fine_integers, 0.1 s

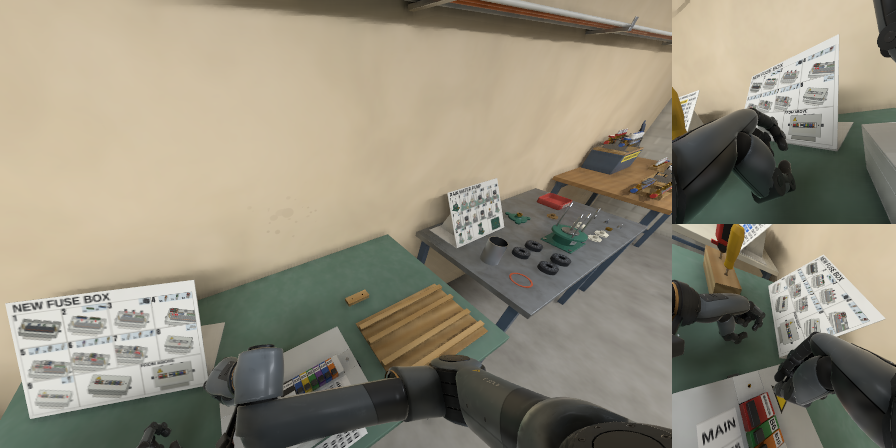R 375 149 970, 0 0 -100, 60 80 0, 0, tips 17 39 124, 24 54 124, 6 54 125, -13 41 59. L 367 302 884, 67 -3 -74, -57 -66 -49, 5, tips 18 -31 108, 25 -61 109, 6 -44 74, -13 -40 66. Base. Head -14 34. Camera 136 -22 1565, 80 -20 -56, -25 -97 0
37525,14911,97003,9883,29768,-11,0,1669,3904,12353,2416,5434,12400,560,5449,12478,-1336,4128,5928,36720,30242,88396,-24492,11319,-9602,520,1763,-3084,10786,2524,-6118,10912,560,-4390,7446,-1310,-4013,6627,0,0,0,-2505,5991

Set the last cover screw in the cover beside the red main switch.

35974,16020,96638,9893,29781,-9,0,1700,4315,12215,2423,5276,12344,560,5137,12347,-1333,4132,5964,36731,30254,88415,-24493,11324,-9597,505,1774,-3096,10782,2545,-6111,10916,560,-4401,7410,-1329,-3999,6612,2,0,1,-2507,5981
